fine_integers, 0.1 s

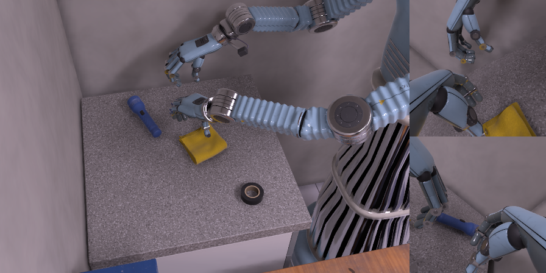R 604 -265 978, 0 0 -100, 100 0 0, 40, tips 16 61 127, 25 117 128, 7 117 127, -11 118 123, -27 120 107. L 606 -106 945, -4 7 -100, -42 90 8, 81, tips 17 -41 127, 25 -138 127, 6 -139 127, -11 -139 122, -27 -143 106. Camera 773 812 1935, -13 -65 -75, -98 20 0
60374,-26517,97766,-22229,-22188,-97,3974,1596,6076,12721,2462,11711,12753,662,11689,12704,-1110,11788,12257,-2737,12018,10654,60586,-10600,94545,6769,-30442,-1138,8061,1654,-4141,12742,2503,-13841,12725,640,-13863,12741,-1136,-13933,12229,-2716,-14258,10642

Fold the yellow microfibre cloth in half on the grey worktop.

60368,-26493,97778,-22231,-22187,-99,3990,1613,6129,12694,2460,11663,12756,658,11678,12710,-1105,11743,12260,-2746,11976,10647,60675,-10835,94209,6900,-30406,-1140,6294,1654,-5241,12742,2503,-12741,12725,640,-12763,12741,-1136,-12833,12229,-2716,-13258,10642
